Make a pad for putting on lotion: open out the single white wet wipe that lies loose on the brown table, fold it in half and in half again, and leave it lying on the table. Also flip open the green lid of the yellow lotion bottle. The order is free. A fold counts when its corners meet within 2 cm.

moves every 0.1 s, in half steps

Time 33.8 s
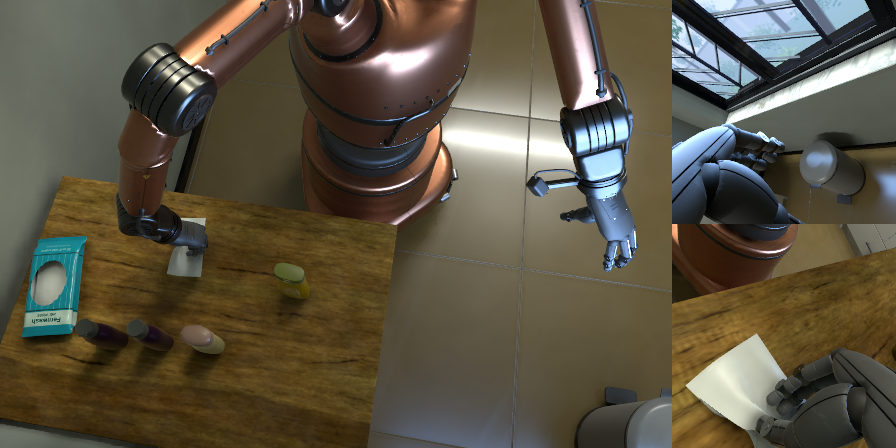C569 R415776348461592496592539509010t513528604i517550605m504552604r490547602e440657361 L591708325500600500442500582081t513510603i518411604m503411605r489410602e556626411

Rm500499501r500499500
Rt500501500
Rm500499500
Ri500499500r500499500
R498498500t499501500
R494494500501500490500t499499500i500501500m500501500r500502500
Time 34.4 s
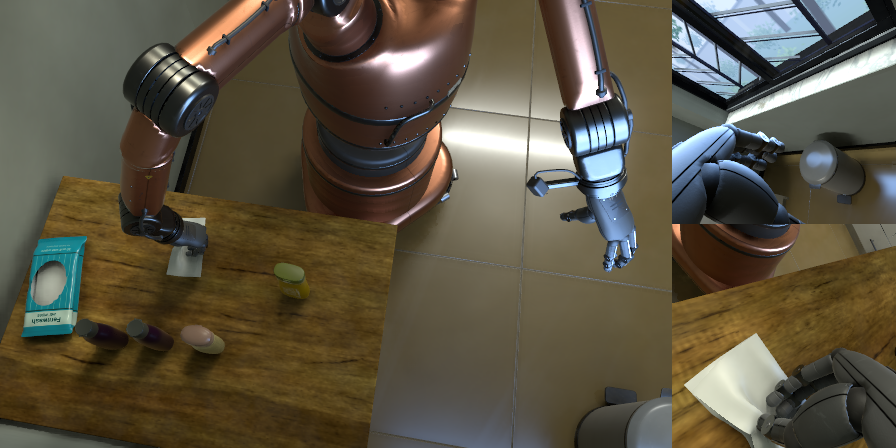C569 R415776348460592496591540509007t513530604i517549605m504550605r490546602e441657360 L591708325500600500442500582081t513510603i518411604m503411605r489410602e556626411

R490488499502500476500t499496501i500504501m500504501r500507500
R484488499503500460500t500494501i500506501m500505501r500508500
R480492499505500450500r500508500
R480496499505500450500i500503500
R482498499503500454500t500498500
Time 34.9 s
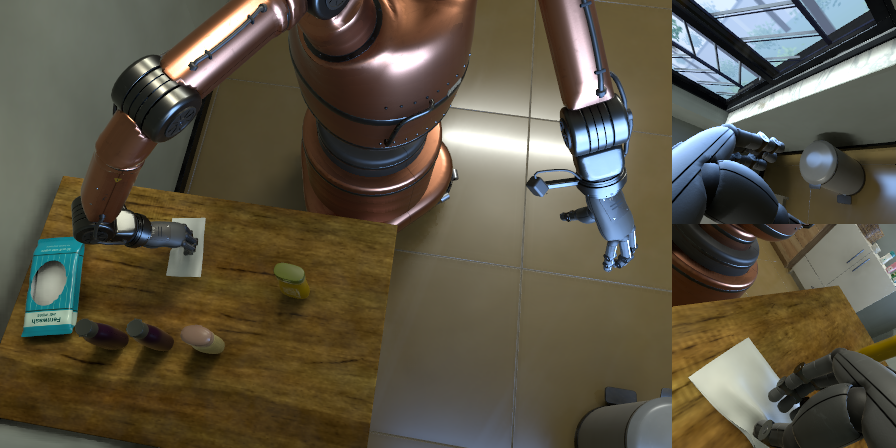C569 R411774347498600500600502510018t513524604i517555605m504555606r490556602e431670366 L591708325500600500442500582081t513510603i518411604m503411605r489410602e556626411

R486498501502500466500
R490500501501500478500
R494500500501500490500
hold
hold
hold
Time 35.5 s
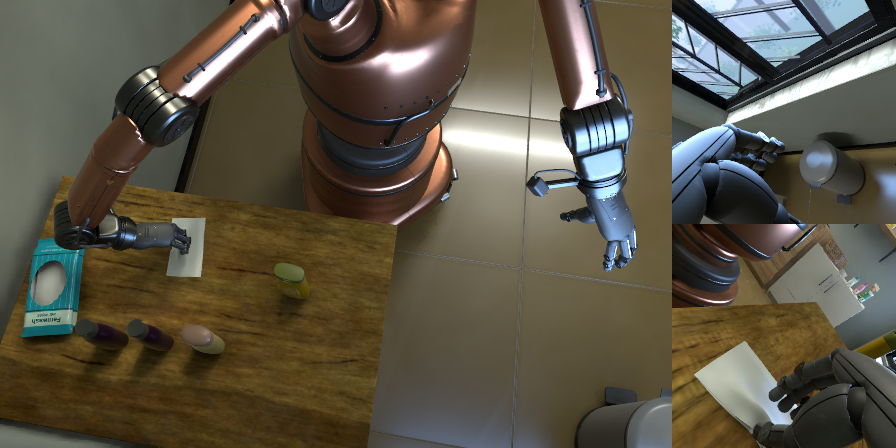C569 R410774347512599501599488510019t513523604i517555605m504555606r490556602e427682371 L591708325500600500442500582081t513510603i518411604m503411605r489410602e556626411

R500502498500500502500t500497500i500503500m500503500r500503500
R498504498500500504500t500495500i500505500m500505500r500505500
R500506498500500506500
R500506500499500508500t500496500i500504500m500504500r500504500
R502506500499500510500
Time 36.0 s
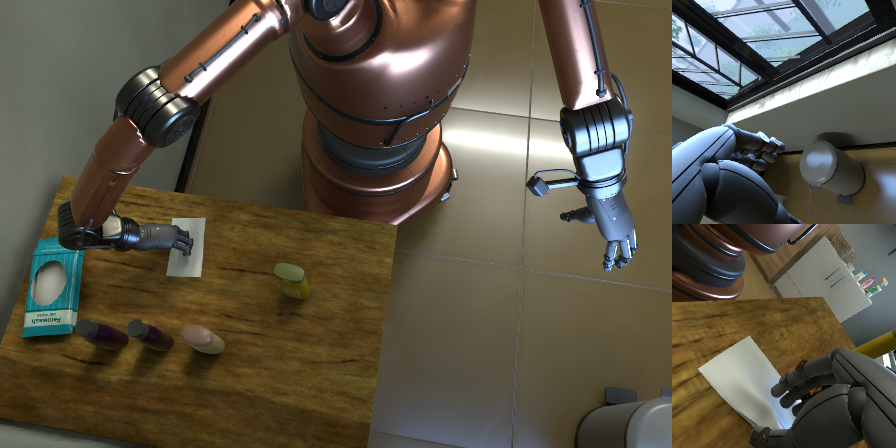C569 R409776347507600501599493510030t513518604i518561605m503561606r490561602e428681370 L591708325500600500442500582081t513510603i518411604m503411605r489410602e556626411

R504506500499500510500
R502506500499500510500
R502504500499500510500t500501500i500499500m500499500r500499500
R502502500497500510500
R504502502497500508500r500495500
